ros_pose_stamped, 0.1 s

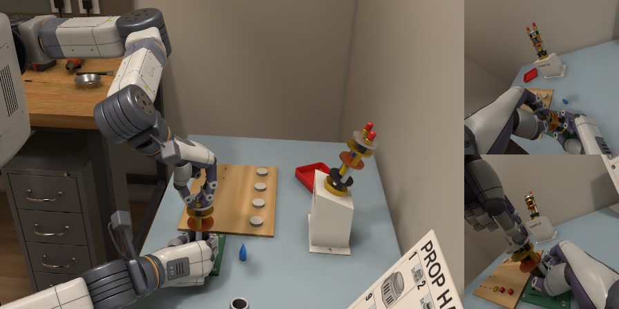R 539 -107 864, 5 93 -36, 99 -1 12, 7, tips 22 31 124, 17 63 125, 6 43 72, -10 40 64, -21 39 58. L 537 -120 963, 2 2 -100, -75 -66 -3, 6, tips 15 -36 124, 24 -56 125, 7 -56 126, -10 -43 56, -22 -42 51. Base. Camera 677 -840 1475, -9 86 -50, 99 11 1
right_pose: {position: {x: 0.5393, y: -0.1069, z: 0.8642}, orientation: {x: -0.561, y: -0.603, z: -0.436, w: 0.363}}
right_gripper: {position: 0.0074}
right_thumb: {thumb_x: 0.0220, thumb_y: 0.0306, thumb_z: 0.1237}
right_index: {index_x: 0.0170, index_y: 0.0627, index_z: 0.1249}
right_middle: {middle_x: 0.0058, middle_y: 0.0434, middle_z: 0.0721}
right_ring: {ring_x: -0.0101, ring_y: 0.0400, ring_z: 0.0645}
right_little: {little_x: -0.0211, little_y: 0.0389, little_z: 0.0582}
left_pose: {position: {x: 0.5372, y: -0.1198, z: 0.9626}, orientation: {x: -0.912, y: 0.410, z: -0.006, w: 0.012}}
left_gripper: {position: 0.0056}
left_thumb: {thumb_x: 0.0148, thumb_y: -0.0358, thumb_z: 0.1241}
left_index: {index_x: 0.0243, index_y: -0.0564, index_z: 0.1252}
left_middle: {middle_x: 0.0066, middle_y: -0.0565, middle_z: 0.1256}
left_ring: {ring_x: -0.0097, ring_y: -0.0432, ring_z: 0.0556}
left_little: {little_x: -0.0218, little_y: -0.0422, little_z: 0.0509}
base: {forward: 0.0000, left: 0.0000, turn_left: 0.000}

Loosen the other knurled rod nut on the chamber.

right_pose: {position: {x: 0.5390, y: -0.1069, z: 0.8509}, orientation: {x: -0.566, y: -0.604, z: -0.426, w: 0.364}}
right_gripper: {position: 0.0083}
right_thumb: {thumb_x: 0.0148, thumb_y: 0.0296, thumb_z: 0.1239}
right_index: {index_x: 0.0150, index_y: 0.0634, index_z: 0.1251}
right_middle: {middle_x: 0.0062, middle_y: 0.0434, middle_z: 0.0719}
right_ring: {ring_x: -0.0103, ring_y: 0.0402, ring_z: 0.0643}
right_little: {little_x: -0.0210, little_y: 0.0393, little_z: 0.0576}
left_pose: {position: {x: 0.5391, y: -0.1206, z: 0.9616}, orientation: {x: -0.895, y: 0.445, z: -0.007, w: 0.012}}
left_gripper: {position: 0.0093}
left_thumb: {thumb_x: 0.0148, thumb_y: -0.0328, thumb_z: 0.1242}
left_index: {index_x: 0.0243, index_y: -0.0594, index_z: 0.1252}
left_middle: {middle_x: 0.0066, middle_y: -0.0595, middle_z: 0.1256}
left_ring: {ring_x: -0.0098, ring_y: -0.0435, ring_z: 0.0555}
left_little: {little_x: -0.0211, little_y: -0.0414, little_z: 0.0515}
base: {forward: -0.0001, left: 0.0000, turn_left: 0.000}
